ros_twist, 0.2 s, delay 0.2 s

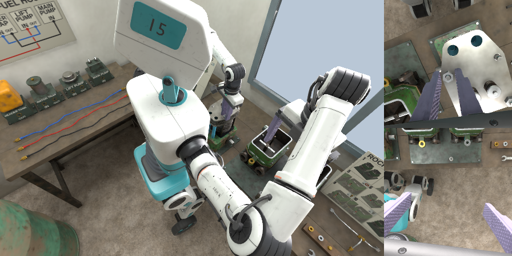R 247 -365 536, 0 0 -100, 0 -100 0, 128. L 333 -8 287, 0 0 -100, 6 100 0, 25. Base. Camera -118 -462 1036, 29 51 -81, 87 -49 1

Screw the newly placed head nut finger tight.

right_twist: {linear: {x: 0.000, y: 0.000, z: 0.000}, angular: {x: 0.00, y: 0.00, z: 0.00}}
right_gripper: {position: 0.128}
left_twist: {linear: {x: 0.000, y: 0.000, z: 0.001}, angular: {x: 0.00, y: 0.00, z: 1.60}}
left_gripper: {position: 0.000}
cmd_vel: {linear: {x: 0.000, y: 0.000}, angular: {z: 0.00}}
